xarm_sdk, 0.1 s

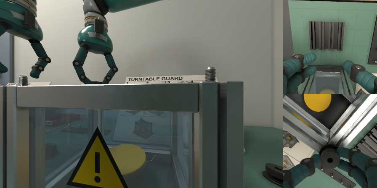R 485 16 212, 1 0 -100, -25 97 0, 23, tips 0 -22 145, 12 19 146, -12 18 146. L 498 193 237, -1 0 -100, 88 -48 -1, 43, tips 0 31 145, 12 -30 146, -12 -30 146. Base. Head -17 0. Camera 187 -27 177, 96 -30 0, -30 -96 0
right.set_servo_cartesian([484.6, 15.7, 211.7, -179.8, 0.4, -165.3])
right.set_gripper_position(155)
right.move_thumb(0.0, -21.6, 145.4)
right.move_index(11.5, 18.7, 145.9)
right.move_middle(-11.5, 18.3, 146.2)
left.set_servo_cartesian([497.6, 193.4, 236.8, -179.7, 0.2, 61.6])
left.set_gripper_position(292)
left.move_thumb(0.0, 30.6, 145.3)
left.move_index(11.5, -29.9, 146.1)
left.move_middle(-11.5, -29.8, 146.3)
base.move(0.0, 0.0, 0.0)
head.move(-17.2, 0.0)

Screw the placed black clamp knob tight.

right.set_servo_cartesian([484.6, 16.0, 212.3, -179.7, 0.3, -165.3])
right.set_gripper_position(171)
right.move_thumb(0.0, -23.7, 145.4)
right.move_index(11.5, 20.8, 146.0)
right.move_middle(-11.5, 20.4, 146.3)
left.set_servo_cartesian([497.5, 193.6, 236.8, -179.7, 0.2, 61.6])
left.set_gripper_position(294)
left.move_thumb(0.0, 31.3, 145.1)
left.move_index(11.5, -29.2, 146.0)
left.move_middle(-11.5, -29.1, 146.2)
base.move(0.0, 0.2, 0.0)
head.move(-17.0, 0.0)
